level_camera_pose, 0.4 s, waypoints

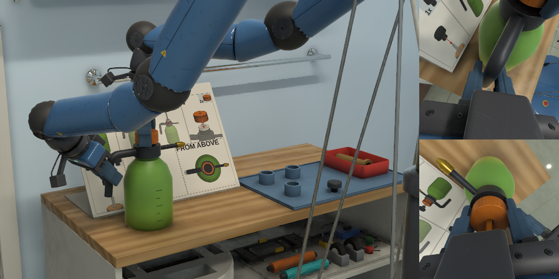R -143 389 1458, 0 100 0, -6 0 -100, 51. L -221 465 1414, 45 71 54, 75 3 -66, 21. Base. Camera 594, 0 26 97, 100 1 0
R464597615500600500494500400051 L445616603545571554575503434021 B500500500

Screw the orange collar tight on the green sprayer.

R464597615501600500494500400066 L445616604545571554575503434000
